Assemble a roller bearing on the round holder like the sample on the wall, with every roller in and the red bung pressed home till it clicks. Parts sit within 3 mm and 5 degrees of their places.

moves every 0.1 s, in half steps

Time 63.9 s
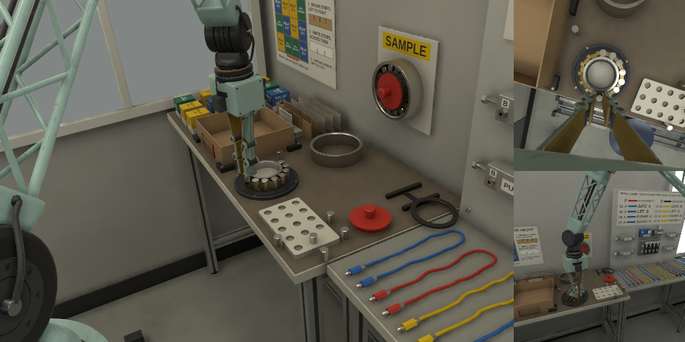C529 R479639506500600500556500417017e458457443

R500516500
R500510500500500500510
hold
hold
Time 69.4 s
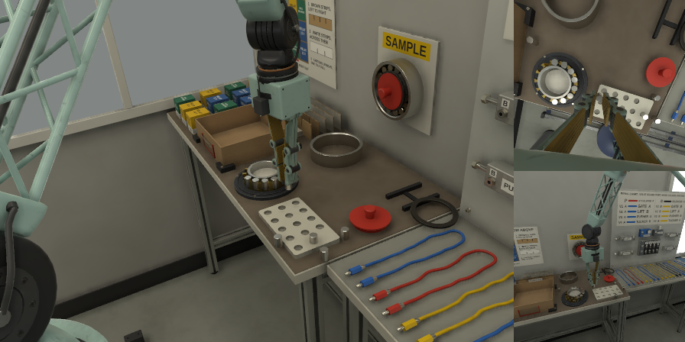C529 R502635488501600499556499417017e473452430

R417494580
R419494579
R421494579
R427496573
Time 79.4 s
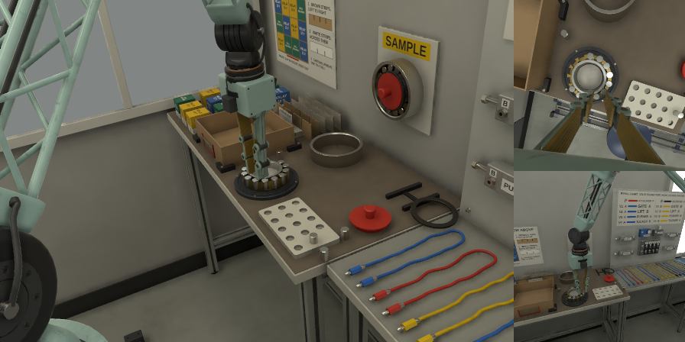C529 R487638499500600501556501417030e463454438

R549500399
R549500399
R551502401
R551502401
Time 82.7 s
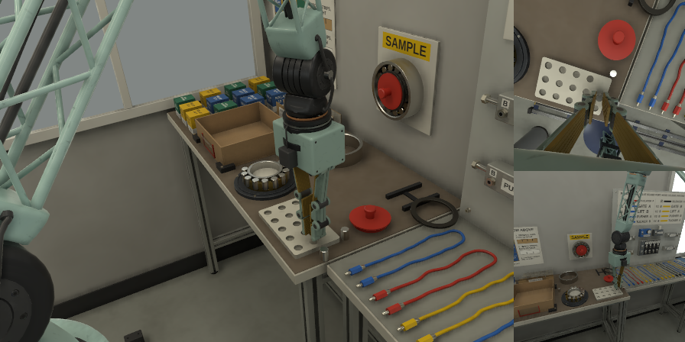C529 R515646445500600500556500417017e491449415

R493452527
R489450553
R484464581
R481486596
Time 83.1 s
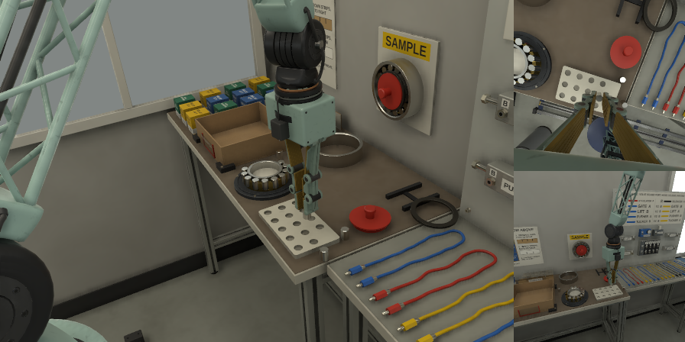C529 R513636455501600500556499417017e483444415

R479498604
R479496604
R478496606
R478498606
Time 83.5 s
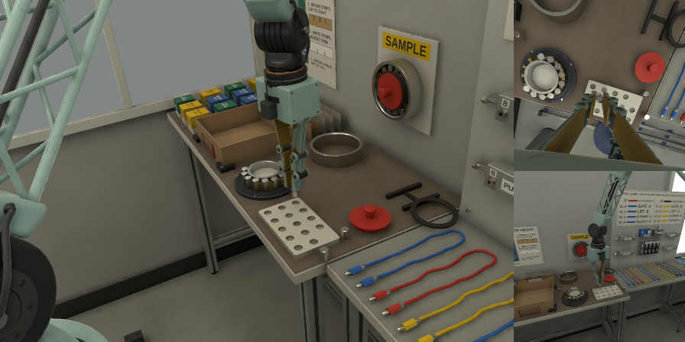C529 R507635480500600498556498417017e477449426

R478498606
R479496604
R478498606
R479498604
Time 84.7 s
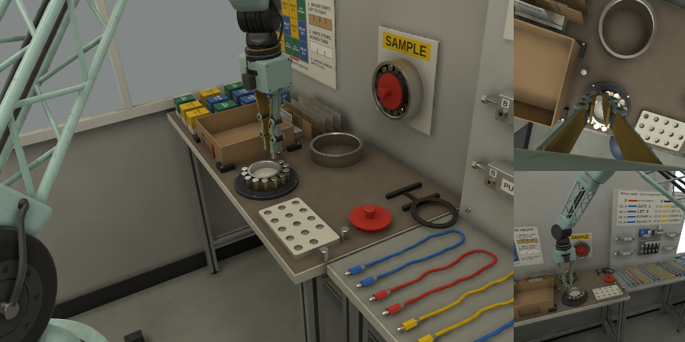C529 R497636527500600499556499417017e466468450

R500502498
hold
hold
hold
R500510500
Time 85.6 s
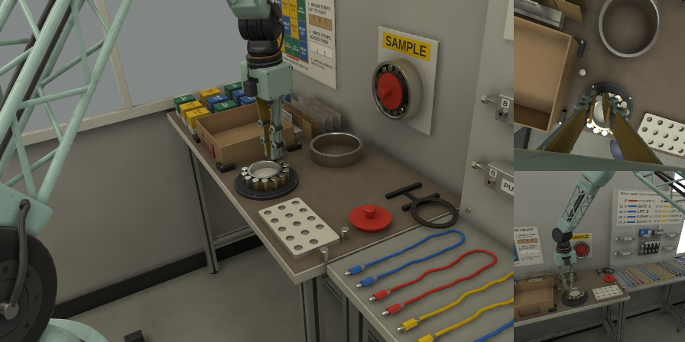C529 R497641527500600500556500417017e467471452

R500510500500500500510
hold
hold
hold
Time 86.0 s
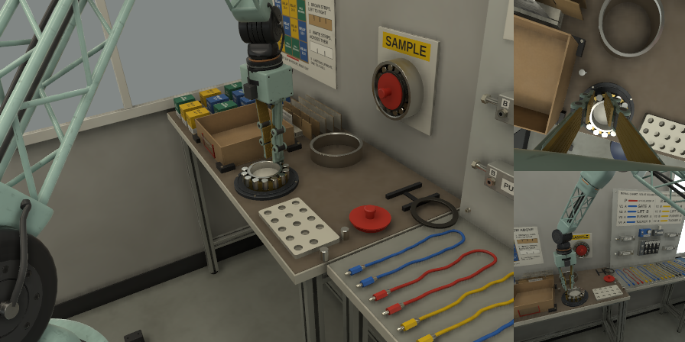C529 R497642527500600499556500417027e468472452

hold
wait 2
R504486493
R509474480
R521476448
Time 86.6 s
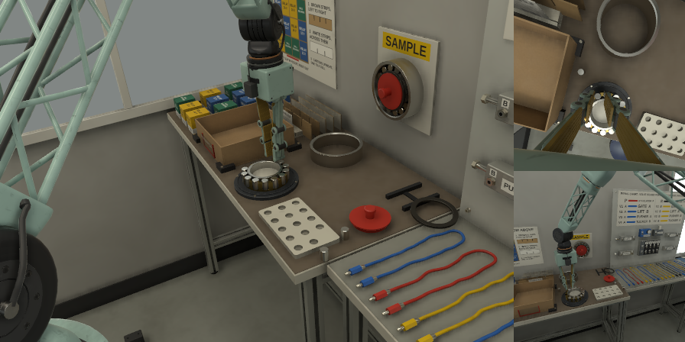C529 R498639526500600500556500417027e468469450

R536492418502500500503
R546500398
R547500394
R545502394
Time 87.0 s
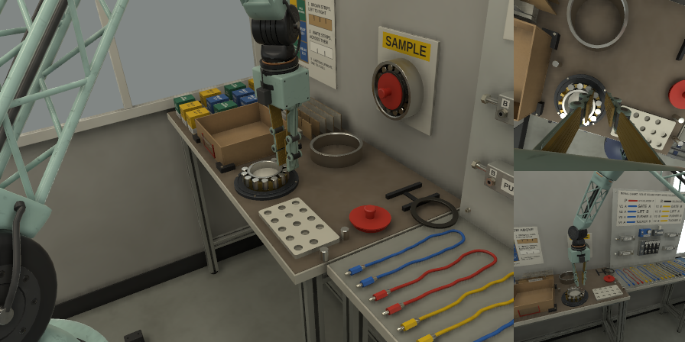C529 R505638509500600502556501417030e474461439

R547502394
R545502394
R545502394
R547502394
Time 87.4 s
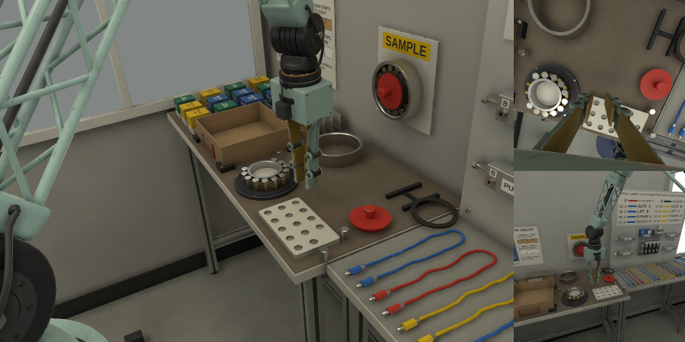C529 R517639484500600502556502417030e483455428

R547502394494502499503
R546502396
R544502395496500499500
R542504403
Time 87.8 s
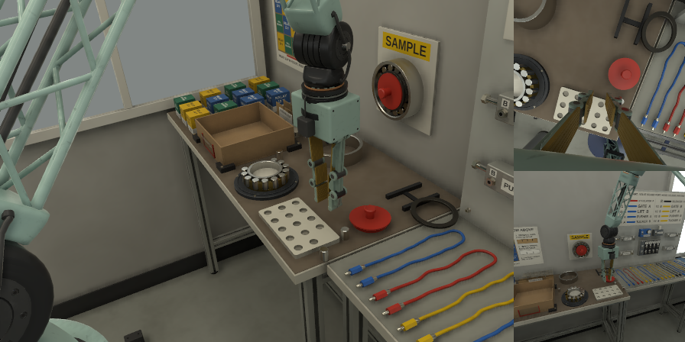C529 R527639461500600502556501417033e492451417

R534504420
R523512448
R512518474
R504516493
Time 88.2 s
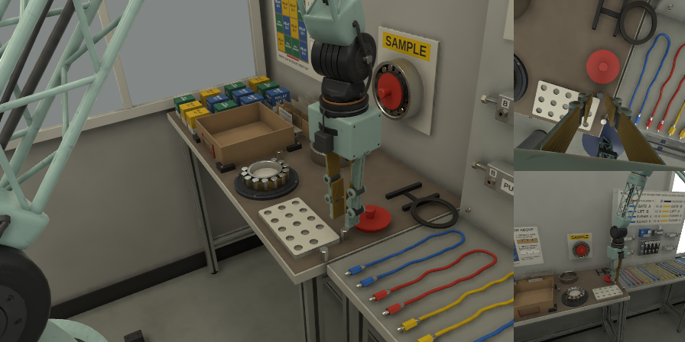C529 R532642449500600502556502417033e498450411

R500508498
hold
hold
hold
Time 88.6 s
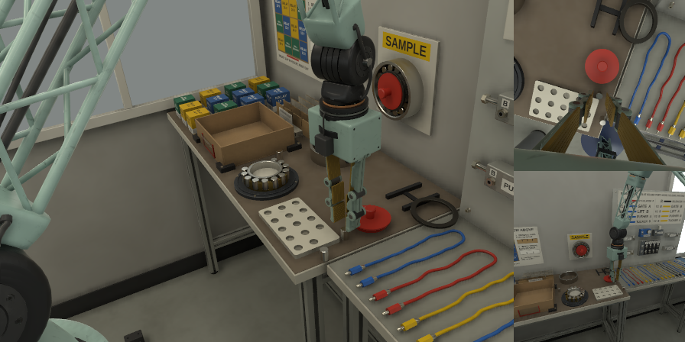C529 R532643449500600500556500417033e498451412

R500510500
R500522500
R500526500
R500520500
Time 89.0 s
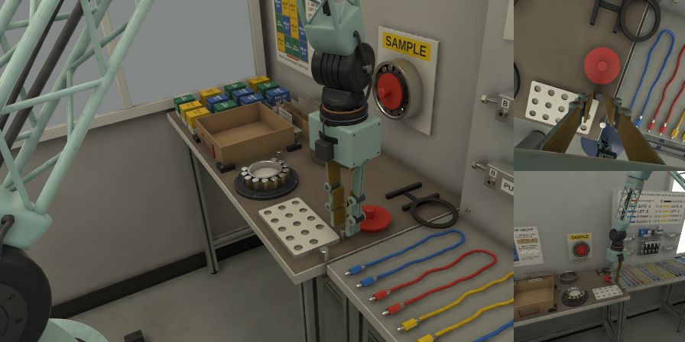C529 R532646449500600500556500417033e500454414

hold
R500502500
R500500500
R500500500500500500476
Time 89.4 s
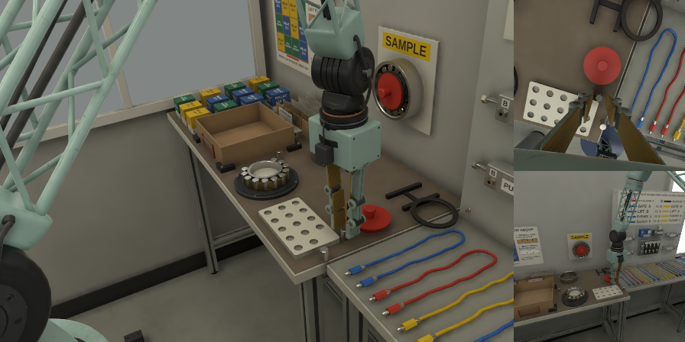C529 R533648449500600500556500417033e500455415

hold
hold
hold
hold
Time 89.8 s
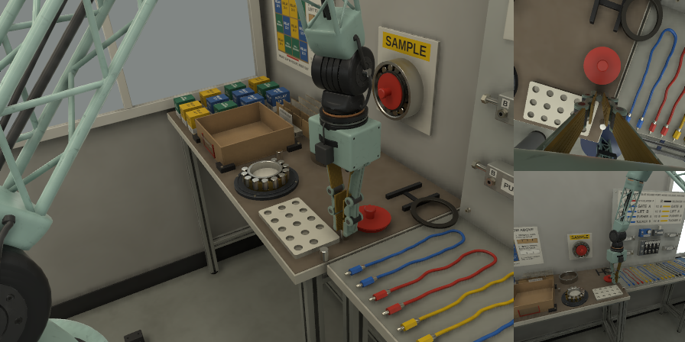C529 R532647449500600500556500417017e500454415

hold
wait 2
R500484500
R499464504
R488438522
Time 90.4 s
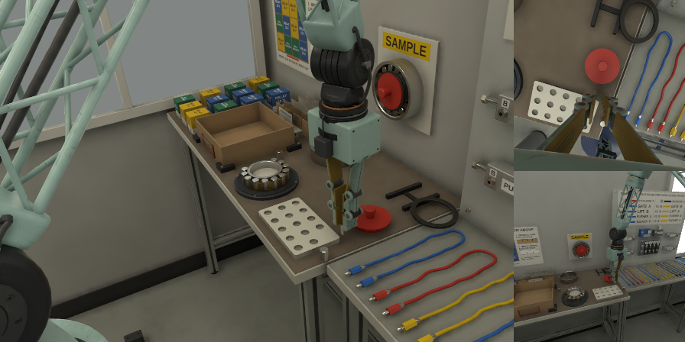C529 R532642449500600501556500417017e498452413

R479428544
R464448571
R455478592
R450498603
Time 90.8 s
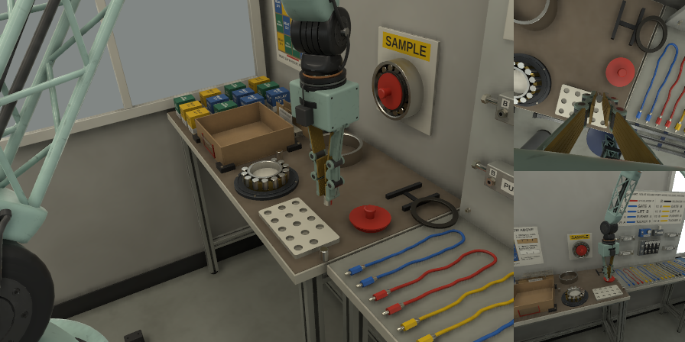C529 R524633465501600499556499417017e487447416

R448500603
R448502603
R448502605
R448500603
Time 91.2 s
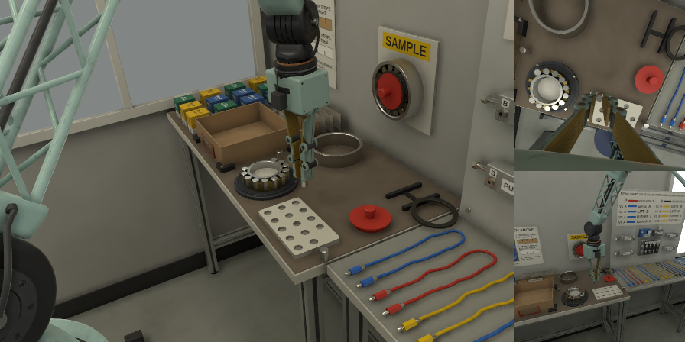C529 R513633487501600498556498417017e479452428

R448500603
R450504603
R448502603
R448502603
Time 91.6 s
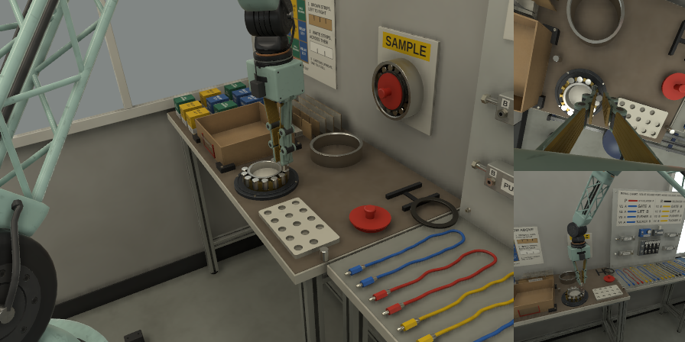C529 R501633508501600498556498417017e470458439

R448500603
R454502594
R462504579
R473510551
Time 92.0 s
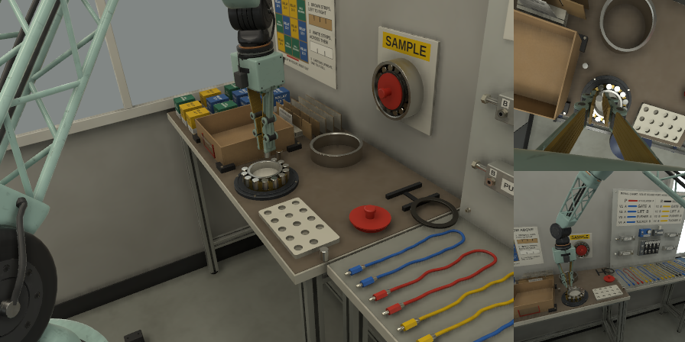C529 R492633527501600498556498417017e463465448

R487516528
R495514511
R500510502
hold
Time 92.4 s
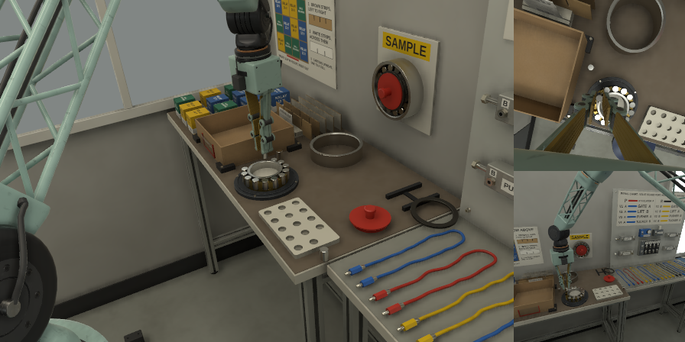C529 R491636529500600500556500417017e463468451

hold
hold
R502510500
R502520500
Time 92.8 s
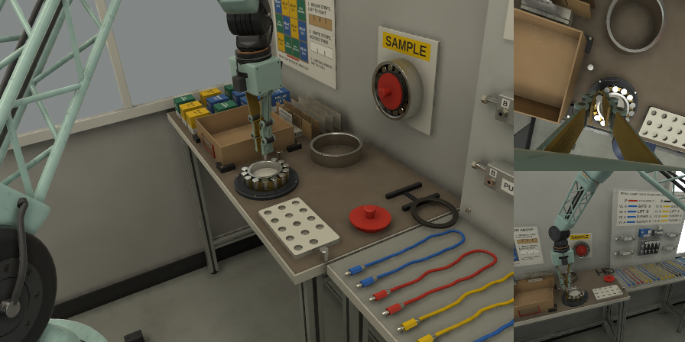C529 R491637529500600500556500417017e463468451

R502526500
R500522500
R500516500
R500510500500500500510
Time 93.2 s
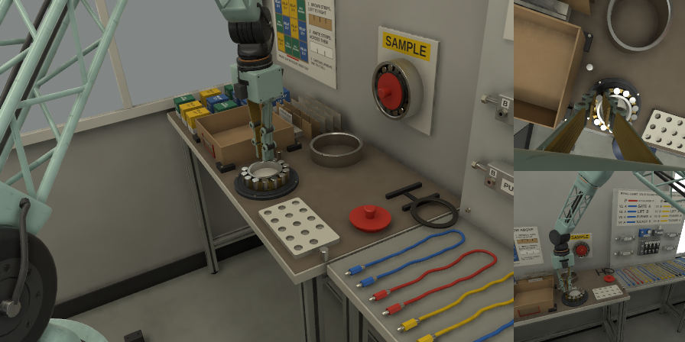C529 R491642529500600500556500417017e464471453

hold
hold
hold
hold
hold
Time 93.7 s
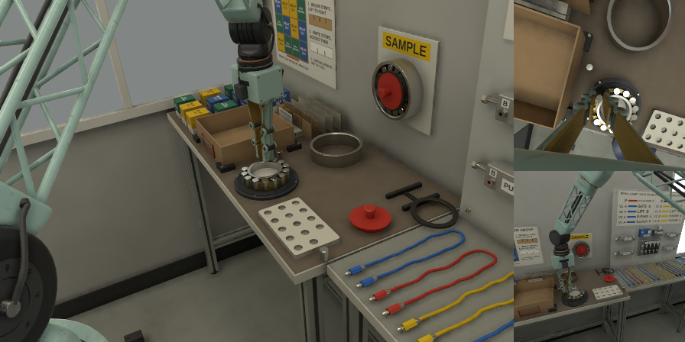C529 R491642529500600500556500417025e464471453

hold
hold
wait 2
R502486492
R505474479
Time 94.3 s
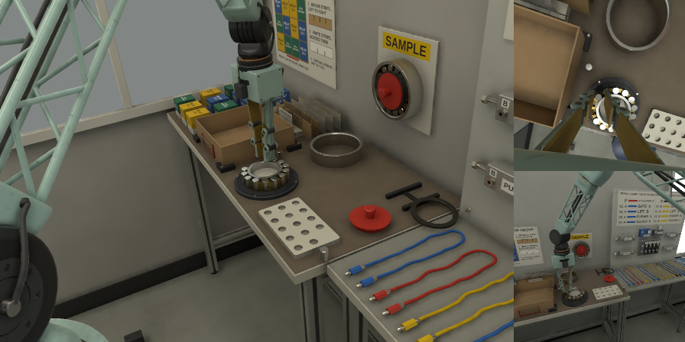C529 R491640528500600500556500417027e464470452

R516476444
R526492412
R531500390
R531500388500500500503
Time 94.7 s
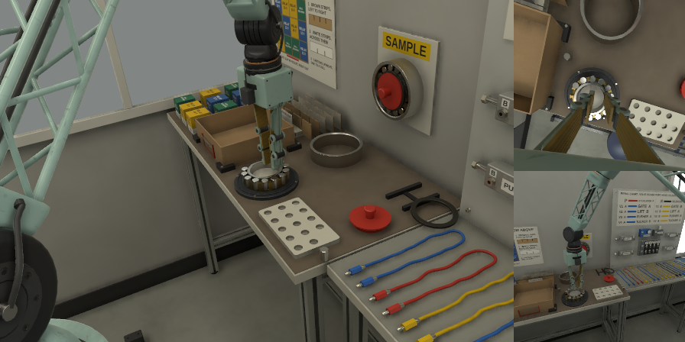C529 R497638509500600501556501417027e467461443

R531502388
R531502388
R531500388
R531500388
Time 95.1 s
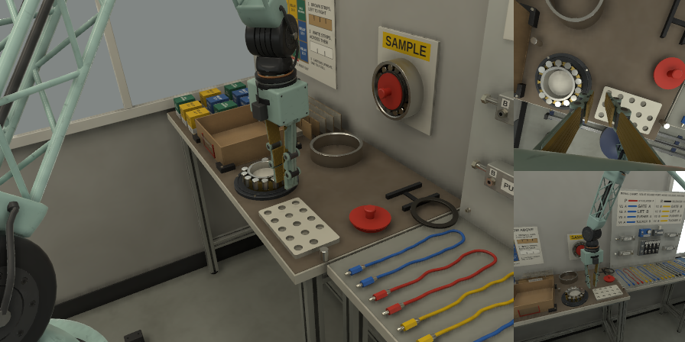C529 R504639485500600502556502417030e474453432

R531502388
R531502388
R531502388
R531502388496500501503
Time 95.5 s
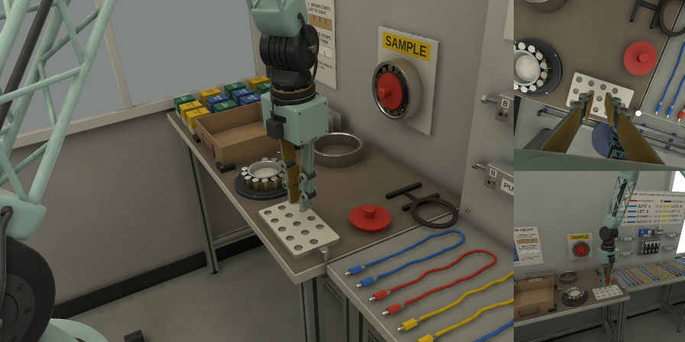C529 R510639465500600502556502417030e482448421

R529502388
R531502390
R529502400
R525506415
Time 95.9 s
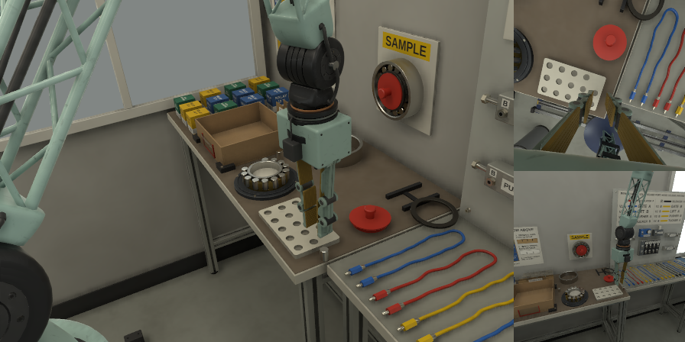C529 R518639439499600502556502417033e490444409

R514512444
R507518473494500499500
R504518493
hold
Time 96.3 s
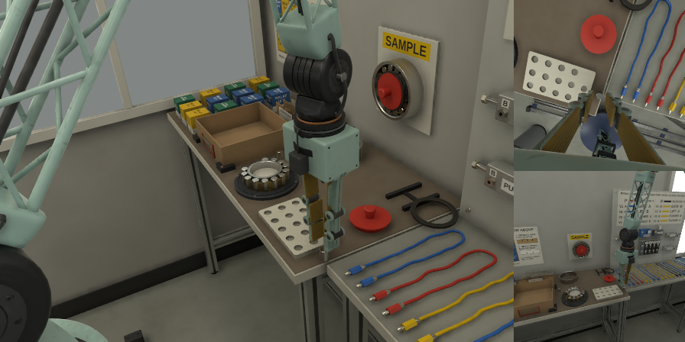C529 R519642434500600501556501417033e494445407

R500502500
hold
hold
hold
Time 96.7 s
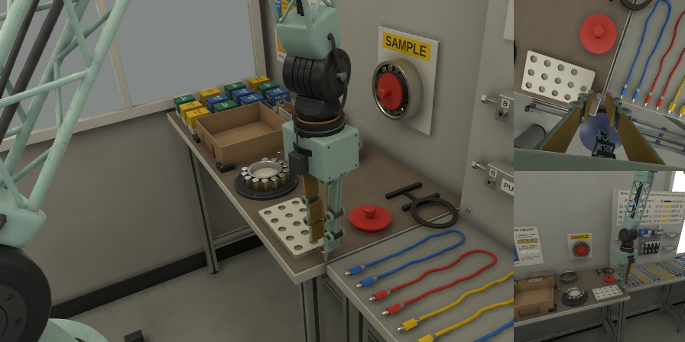C529 R519643434500600500556500417033e494446407

R500512500
R500522500
R500524500
R500518500
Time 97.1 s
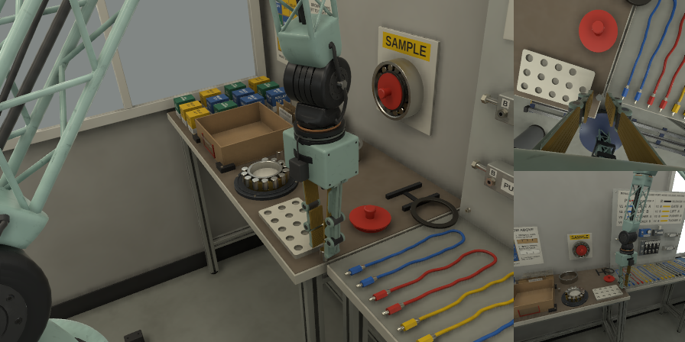C529 R519646434500600500556500417033e496448410

R500510500
hold
hold
R500500500500500500476
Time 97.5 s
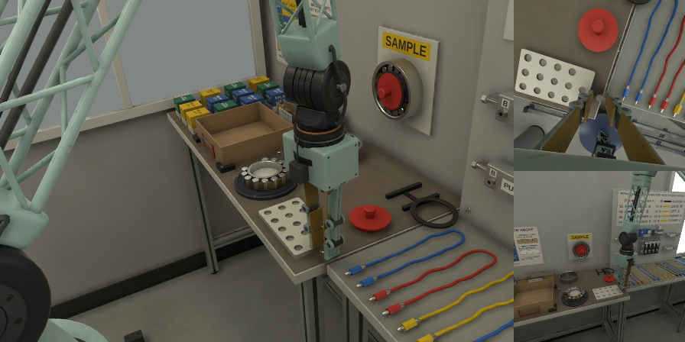C529 R519647434500600500556500417033e497449410

hold
hold
hold
hold
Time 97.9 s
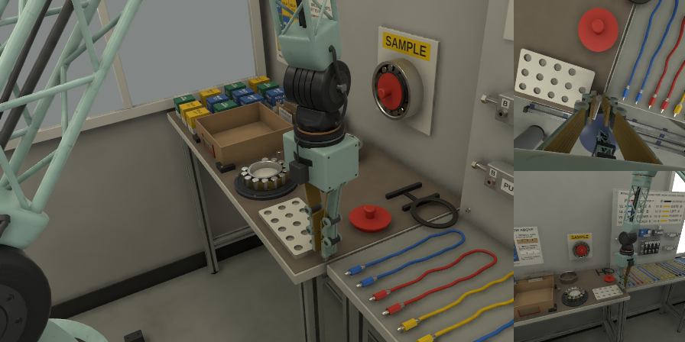C529 R519648434500600500556500417017e497449410

hold
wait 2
R500484500
R499464504
R491440518
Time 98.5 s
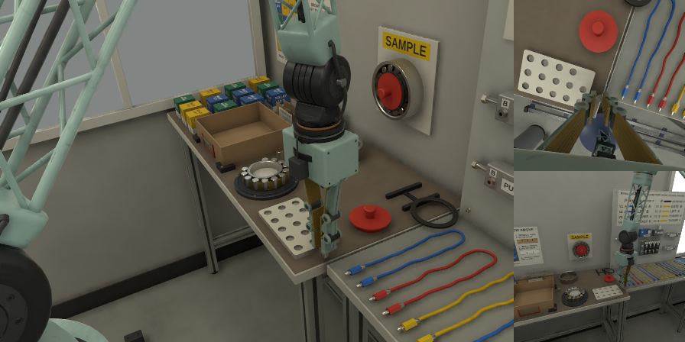C529 R519644434500600500556500417017e495447408

R484430541
R471448569
R463476592
R458496603
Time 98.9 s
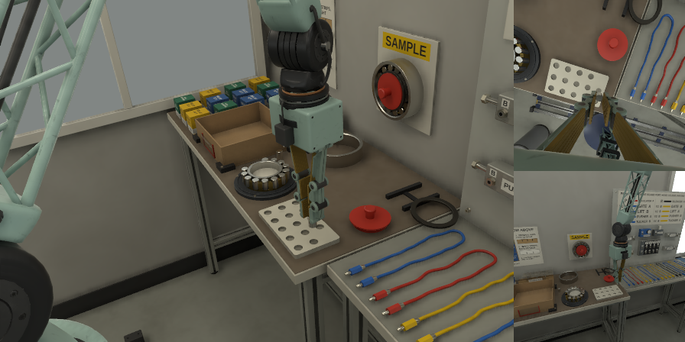C529 R514633447501600499556499417017e483441410

R456498605
R456502605
R456502605
R456500605
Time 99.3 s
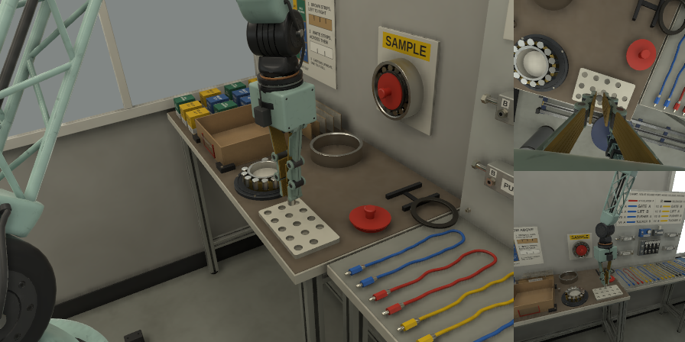C529 R504633469501600498556498417017e474445422

R458502603
R458504603
R456502605
R456500605
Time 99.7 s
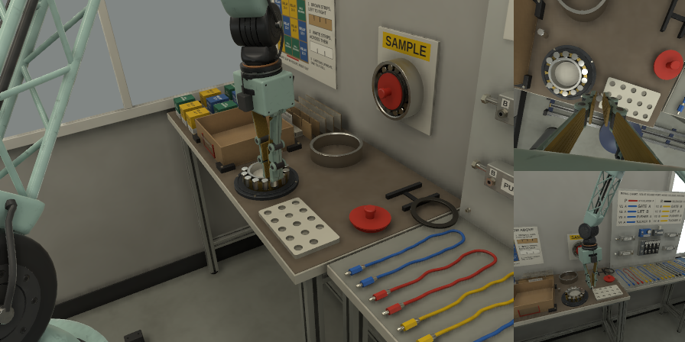C529 R496633487501600498556498417017e467451432

R456500605
R456502603
R459502601
R463502594
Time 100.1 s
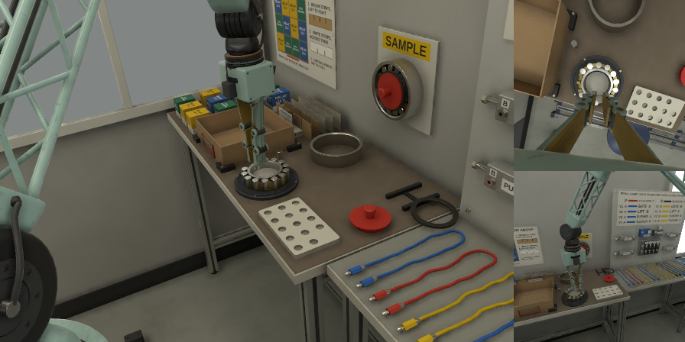C529 R485633512500600498556498417017e460458443

R468504579
R479512551
R488516526
R496514509
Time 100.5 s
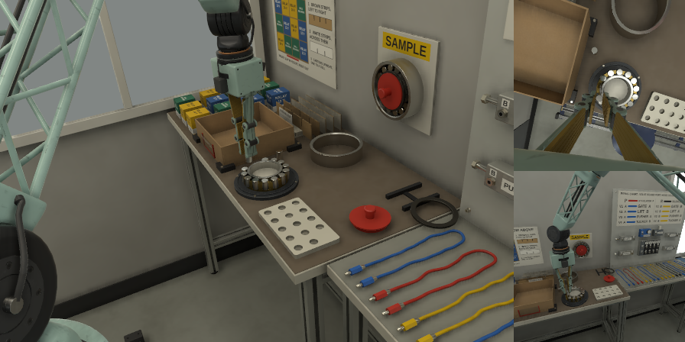C529 R480635523500600498556498417017e456463449

hold
R502504499
hold
hold
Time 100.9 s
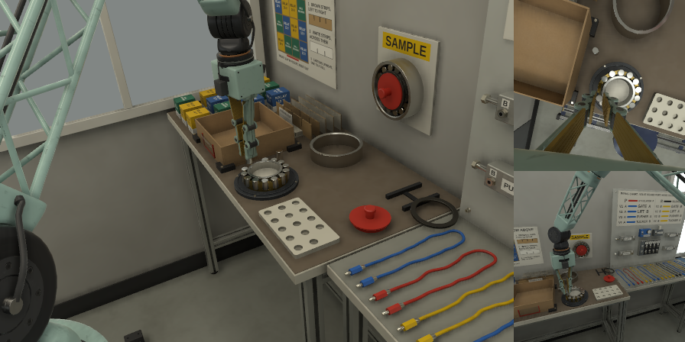C529 R480636524500600500556500417017e457463449

hold
R500508500
R498518501
R498526501
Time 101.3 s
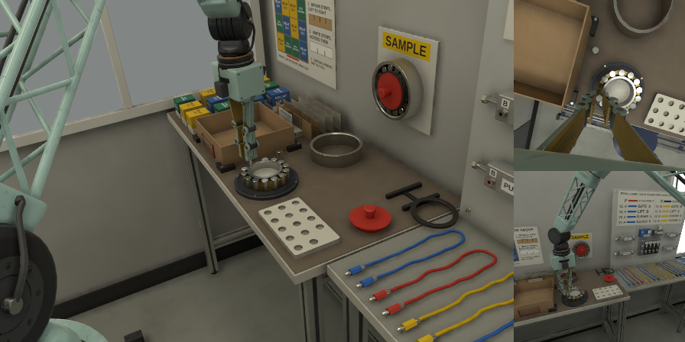C529 R480638524500600500556500417017e457464450

R500524500
R500516500
R500508500502500500510
hold
